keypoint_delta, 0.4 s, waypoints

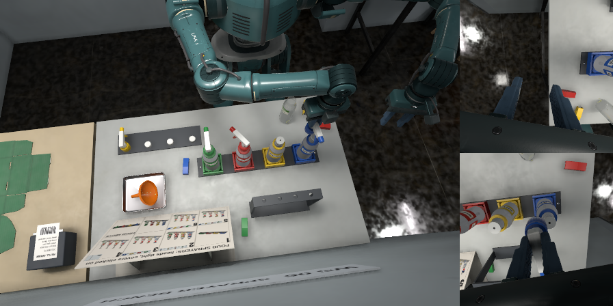R 247 737 366, 0 100 0, 97 0 24, 15. L 498 767 380, -2 99 -14, -99 0 13, 40. Base. Camera 1021, -1 94 34, 100 1 0

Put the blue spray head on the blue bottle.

R527518498509500498495500502 L500500501500500498500500499 B500500500
